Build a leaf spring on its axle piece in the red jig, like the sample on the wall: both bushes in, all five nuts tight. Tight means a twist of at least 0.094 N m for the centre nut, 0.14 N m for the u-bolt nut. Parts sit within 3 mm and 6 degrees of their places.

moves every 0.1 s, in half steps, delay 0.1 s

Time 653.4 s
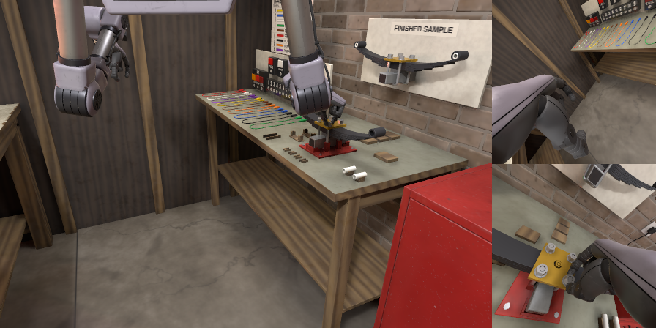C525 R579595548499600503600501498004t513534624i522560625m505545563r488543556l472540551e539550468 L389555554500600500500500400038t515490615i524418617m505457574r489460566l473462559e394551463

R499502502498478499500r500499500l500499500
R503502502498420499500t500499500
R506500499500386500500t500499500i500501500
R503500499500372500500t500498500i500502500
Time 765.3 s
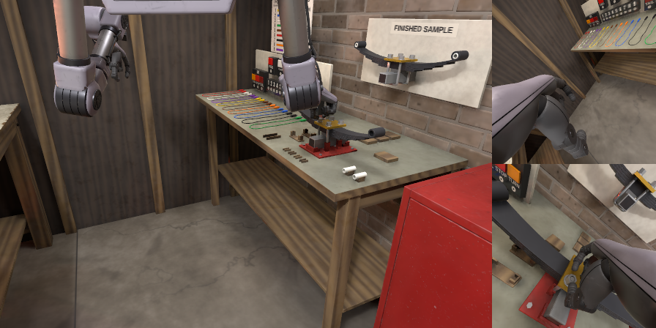C525 R574596562500600501589500545012t515528609i523565610m505543574r489540566l473538559e537550469 L389555554500600500500500400038t515490615i524418617m505457574r489460566l473462559e394551463

R499502497500468500500
R499502497500446500500
R501502498500430500500
R501500503500424500500
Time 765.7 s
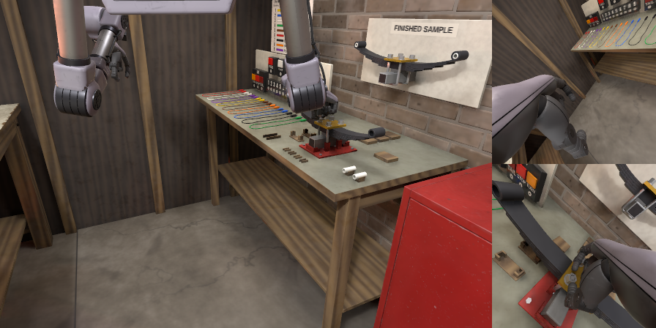C525 R573597561500600500579500562012t515528609i523565610m505543574r489540566l473538559e541550465 L389555554500600500500500400038t515490615i524418617m505457574r489460566l473462559e394551463

R501498503500420500500
R498498503502418501500
R498498503502420501500
R498498503501420503500
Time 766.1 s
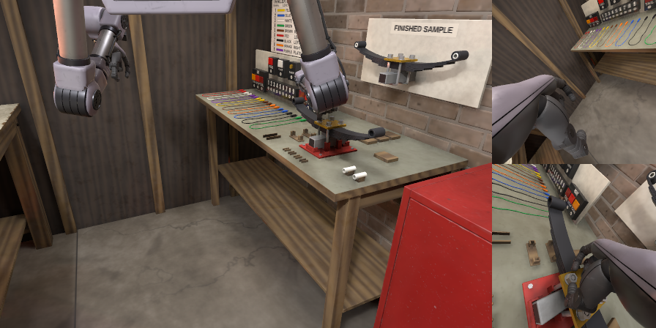C525 R573597562500600500534500594012t515528609i523565610m505543574r489540566l473538559e553546458 L389555554500600500500500400038t515490615i524418617m505457574r489460566l473462559e394551463

R499498502501420503500
R501498503501420503500
R499500502500420500500
R500498504500420500500
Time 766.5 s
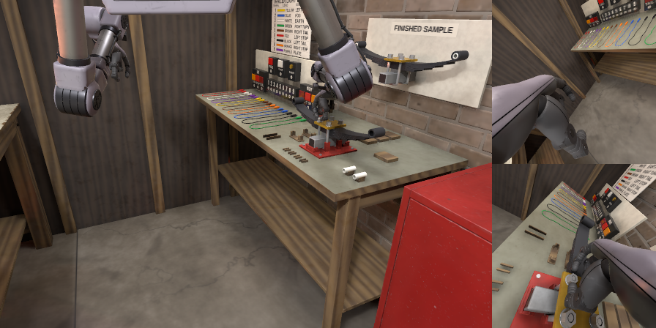C525 R573597562500600500472500596012t515528609i523565610m505543574r489540566l473538559e568538462 L389555554500600500500500400038t515490615i524418617m505457574r489460566l473462559e394551463

R499498502499418502500
R499498502501424503500
R499498502501438503500
R499500502499456502500
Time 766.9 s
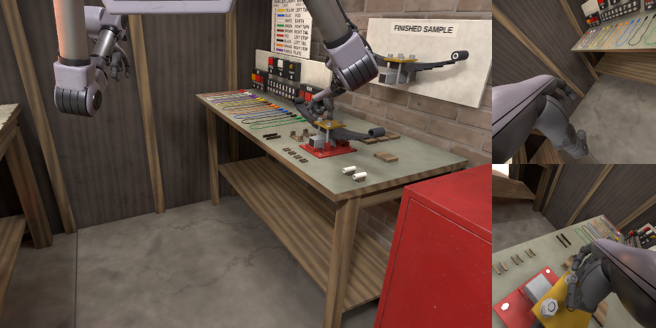C525 R573597563500600500426500567012t515528609i523565610m505543574r489540566l473538559e571534473 L389555555500600500500500400038t515490615i524418617m505457574r489460566l473462559e394551463

R499500502499476502500
hold
hold
R501500498498500499500
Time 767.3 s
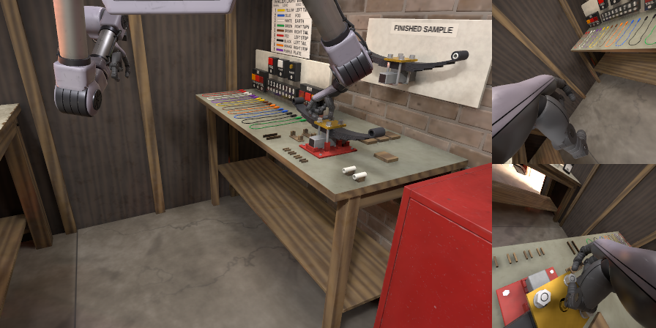C525 R573597563499600500417499555012t515528609i523565610m505543574r489540566l473538559e570533477 L389555554500600500500500400038t515490615i524418617m505457574r489460566l473462559e394551463

hold
hold
hold
R502502501500496500500
R502502501500494500500t500501500i500498500
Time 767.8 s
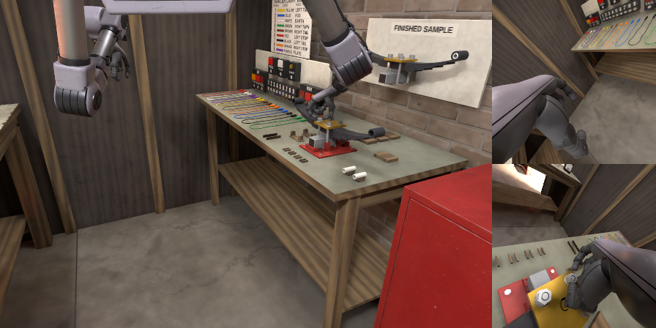C525 R573597563500600500416500555012t515528609i523565610m505543574r489540566l473538559e570533478 L389555554500600500500500400038t515490615i524418617m505457574r489460566l473462559e394551463

R501502503t500504500i499494500
R499500502500498500500
R500500500t500504500i499494500
Ri499494500
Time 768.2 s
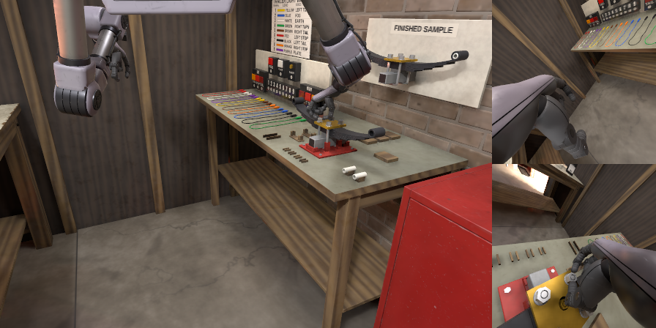C525 R573597563500600500415500552006t515531609i522560610m505543574r489540566l473538559e569533479 L389555554500600500500500400038t515490615i524418617m505457574r489460566l473462559e394551463

Rt500498499i500499499
Rt501505497i499493495m500500499r500500499l500500499
Rt502514493i499486490m500500497r500500497l500500497
Rt502516492i499484489
Rt503516492i499483489m500500497r500500497
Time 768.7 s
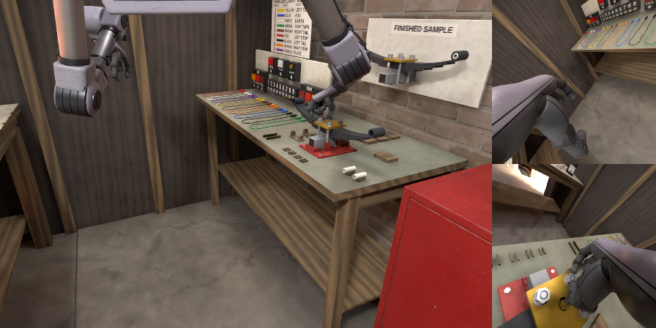C525 R573597563500600500415500552004t515532608i522558609m505543572r489540564l473538557e569533479 L389555554500600500500500400038t515490615i524418617m505457574r489460566l473462559e394551463

Rt503518491i499481488m500500497r500500497l500500498
Rm500500497l500500498
Rt503519491i499480487m500500497r500500497l500500498
R501502498500502500500m500500497r500501497l500501498
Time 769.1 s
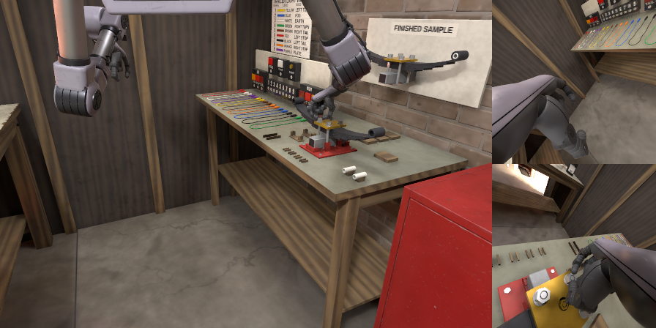C525 R573597563500600500415500552004t515532608i522558610m505543568r489540561l473538555e569533479 L389555555500600500500500400038t515490615i524418617m505457574r489460566l473462559e394551463

R501502498500514500500m500500497l500501498
R502502501500526500500t503520490m500500497r500501497l500501498
R503502499500532500500
R503502499500536500500m500501498r500501498l500501498
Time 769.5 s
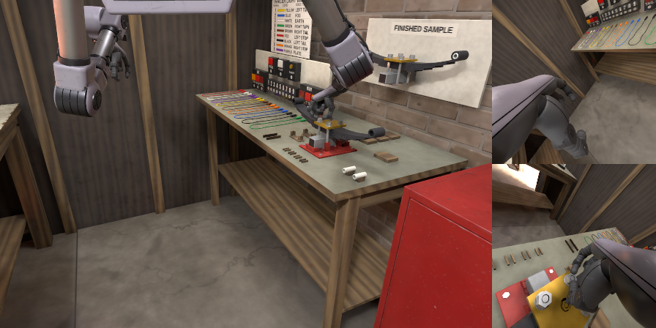C525 R573597563500600499423500564004t514532608i522558610m505543565r488541557l472539552e570534474 L389555554500600500500500400038t515490615i524418617m505457574r489460566l473462559e394551463

R503502499500536500500
R502502501500534500500
R503502499501534498500
R503502499501536498500
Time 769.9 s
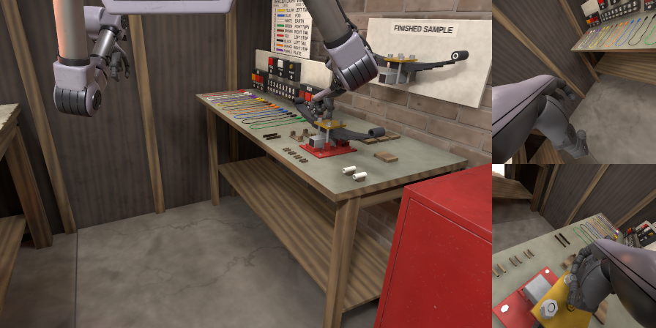C525 R573597563500600499439500579004t514532608i522558610m505544564r488542556l472540551e571535469 L389555554500600500500500400038t515490615i524418617m505457574r489460566l473462559e394551463

R503502499500536500500
R503502499500536500500
R503502499500534500500
R503502499502534501500
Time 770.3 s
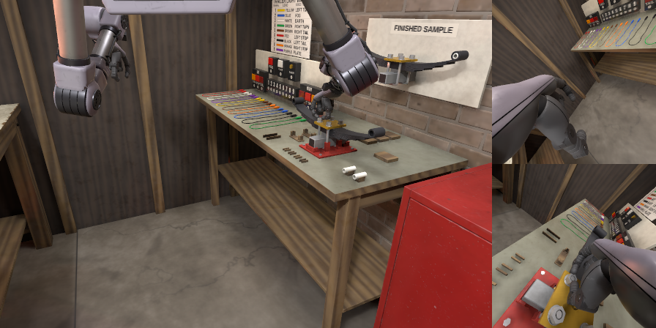C525 R573597563500600499460501592004t513532608i522558610m505544564r488542556l472540551e569537464 L389555554500600500500500400038t515490615i524418617m505457574r489460566l473462559e394551463

R503502499500534500500
R503502499501536498500
R503502499501536498500
R503502499500536500500t507520489i498480485m500501499r500501500
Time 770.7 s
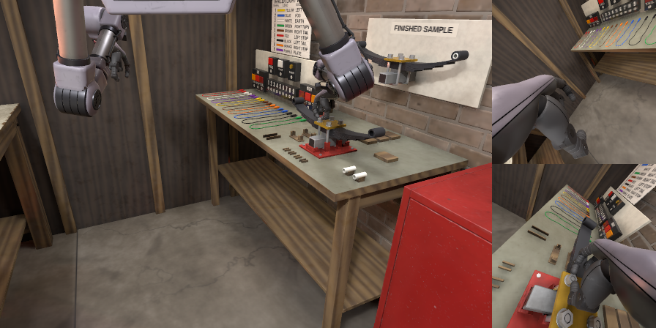C525 R573597563500600500486500599004t512532608i522558610m505544564r488542556l472540551e565540459 L389555554500600500500500400038t515490615i524418617m505457574r489460566l473462559e394551463

R503502499500536500500
R503502499500534500500
R503502499500526500500
R503502499500518500500
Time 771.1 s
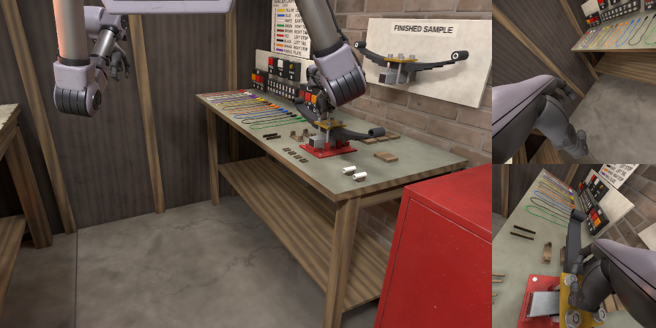C525 R573597563499600500506500600005t512532608i522558610m505545563r488543556l472540551e561542458 L389555554500600500500500400038t515490615i524418617m505457574r489460566l473462559e394551463

R503502499501514498500
R504502498501514498500
R504502498500514500500
R504502498498512499500t510520489
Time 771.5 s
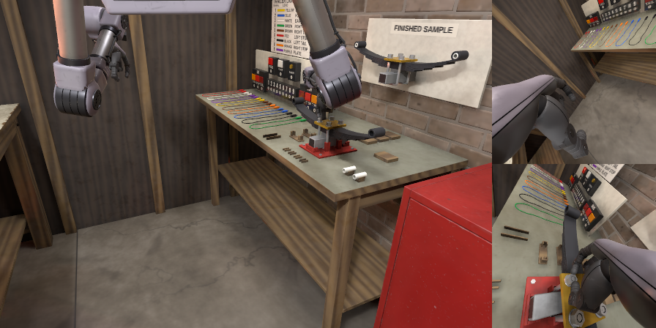C525 R573597562499600500517500599005t511532608i522558610m505545563r488543556l472540551e558544458 L389555555500600500500500400038t515490615i524418617m505457574r489460566l473462559e394551463

R504502498498512499500
R504502498500514500500
R501500498500498500500
hold
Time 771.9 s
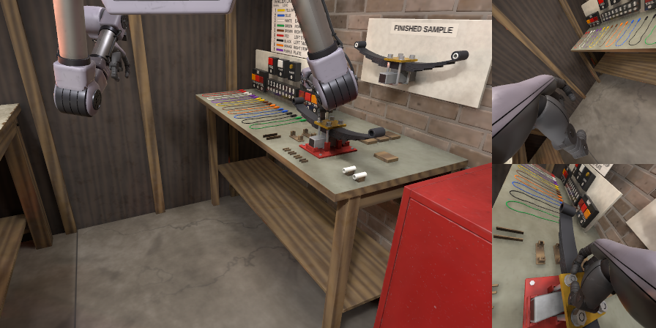C525 R573597562500600500521500598005t512532608i522558610m505545563r488543556l472540551e557544458 L389555555500600500500500400038t515490615i524418617m505457574r489460566l473462559e394551463

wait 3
Rt508516492i499483489
Rt503506497i499493496
Rt500499500i500501500
hold
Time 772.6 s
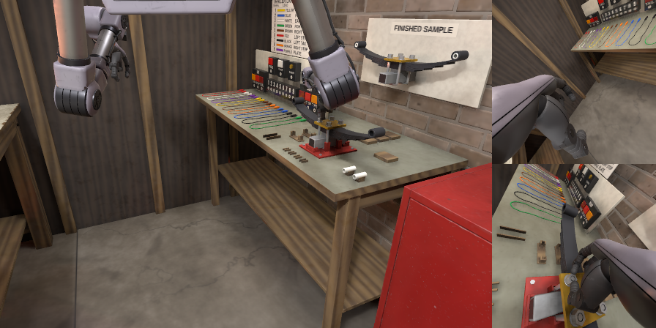C525 R574597562500600500519500598005t513532608i522558610m505545563r488543556l472540551e557544458 L389555555500600500500500400038t515490615i524418617m505457574r489460566l473462559e394551463

Rt500498500i500501500
R500500500i500501500
Rt500497500i500503500
Rt501495500i501507499m500499503r500499502l500499502
Rt502497500m500499506r500498506l500499504
